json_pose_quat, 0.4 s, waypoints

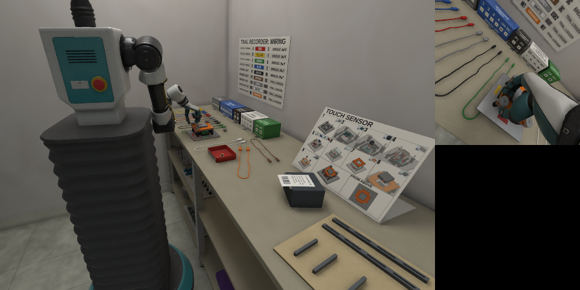R 488 -343 81, -1 0 -100, 38 -93 -1, 32, tips 15 23 125, 24 70 126, 7 70 125, -10 40 66, -21 39 59. Base. Camera -892 -301 534, 90 -13 -41, -15 -99 -1
{"arm": {"position": [0.488, -0.343, 0.081], "rotation": [0.002, -0.981, -0.192, 0.003], "gripper": 0.032, "thumb": [0.015, 0.023, 0.125], "index": [0.024, 0.070, 0.126], "middle": [0.007, 0.070, 0.125], "ring": [-0.010, 0.040, 0.066], "little": [-0.021, 0.039, 0.059]}, "base": [0.000, 0.000, 0.000]}

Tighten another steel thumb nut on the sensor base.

{"arm": {"position": [0.489, -0.344, 0.082], "rotation": [0.001, -0.790, -0.613, 0.001], "thumb": [0.014, 0.022, 0.125], "middle": [0.007, 0.071, 0.125]}}
